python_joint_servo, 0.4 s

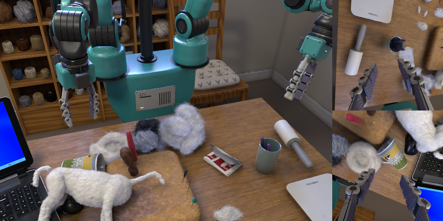R joints 15 9 121 -4 91 -32, 442 -306 213, -3 -6 -100, 30 -95 5, 57. L joints 23 22 115 21 90 -1, 551 302 240, 13 -33 -93, 35 -87 36, 46. Torso joints 92. Camera 1139 -282 704, -77 25 -58, 30 95 0
right.servo_j([0.261, 0.153, 2.117, -0.070, 1.585, -0.565])
right.gripper.move(0.057)
left.servo_j([0.406, 0.376, 2.004, 0.365, 1.576, -0.021])
left.gripper.move(0.046)
torso.move(0.092)

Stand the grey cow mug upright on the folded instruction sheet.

right.servo_j([0.230, 0.181, 2.162, -0.119, 1.563, -1.042])
right.gripper.move(0.083)
